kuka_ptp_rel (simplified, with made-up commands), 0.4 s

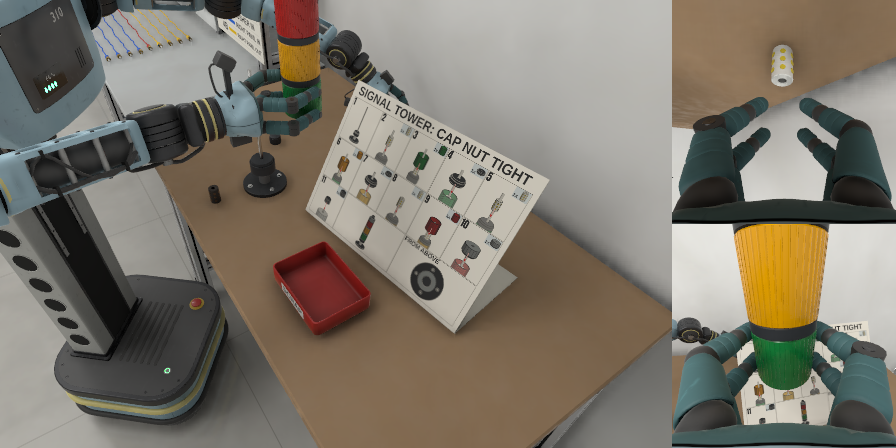R joints 97 60 -105 121 157 25 23, 583 -81 346, 80 61 0, 61 -80 0, 48, tips 18 -32 131, 19 33 131, -19 33 131, -19 -32 131. L joints 84 34 -110 49 -91 27 107, 745 311 82, 67 -7 -74, 10 100 0, 30, tips 18 23 131, 19 -23 131, -19 -23 131, -19 23 131. Torso joints 696. Base. Camera 724 -710 691, -10 71 -70, 99 14 0

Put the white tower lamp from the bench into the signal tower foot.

R: GRIP(33.8)
L: PTP_REL {A1 -1.13, A2 -0.70, A3 0.25, A4 -1.34, A5 0.42, A6 -0.71, A7 -0.74}
L: GRIP(29.9)
